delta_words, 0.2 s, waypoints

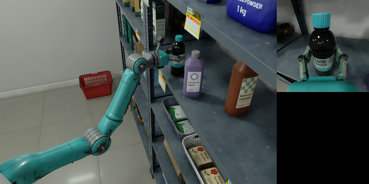R 161 549 1019, 84 12 52, 53 0 -85, 66. Camera 1971, -3 60 80, 100 6 0

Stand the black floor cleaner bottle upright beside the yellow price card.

R right 1 down 3 near 1 tipaway 0 close 10
